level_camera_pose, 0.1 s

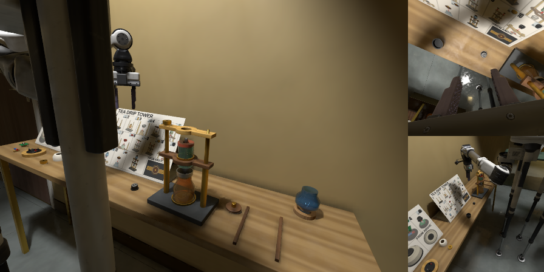R -291 108 722, 1 100 0, 97 0 24, 48. Base. Camera 432, 2 28 96, 100 -6 0
R427527431501600500597500524048 B500500500

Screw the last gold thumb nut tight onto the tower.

R420528434500600500591500540051
